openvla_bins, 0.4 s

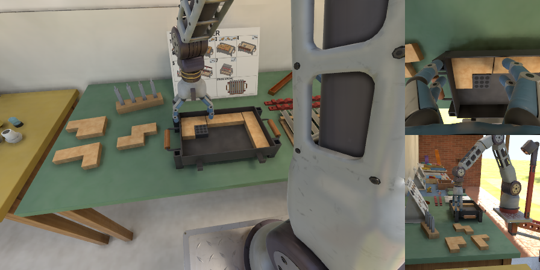R -35 -78 608, -1 65 76, 99 -10 9, 110, tips 18 -63 147, 18 63 146, -18 63 147, -18 -63 147. Base. Camera 503, 0 -65 -76

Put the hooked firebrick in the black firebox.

121 118 116 128 125 124 208 128 130 129 128 124 129 128 125 129 128 132 129 128 128 128
